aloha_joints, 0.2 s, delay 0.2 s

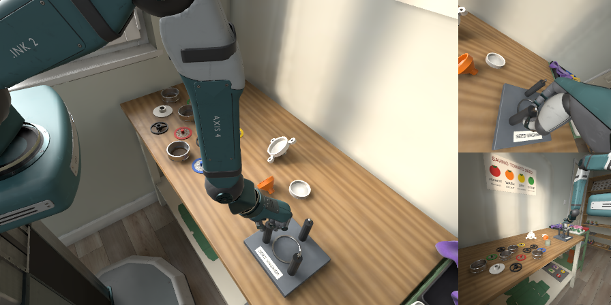R joints 25 57 120 -34 0, 498 -183 99, 0 0 -100, 91 -41 0, 9, tips 16 29 124, 16 61 125, 7 45 69. Torso joints 823. Camera 259 -436 718, 30 62 -72, 90 -43 0
[0.428, 0.998, 2.092, -0.595, -0.005, 0.09, 0.016, 0.029, 0.124, 0.016, 0.061, 0.125, 0.007, 0.045, 0.069, 0.823]

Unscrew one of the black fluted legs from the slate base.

[0.427, 0.998, 2.093, -0.595, -0.004, 0.00, 0.013, 0.040, 0.122, 0.019, 0.050, 0.123, 0.007, 0.045, 0.069, 0.823]
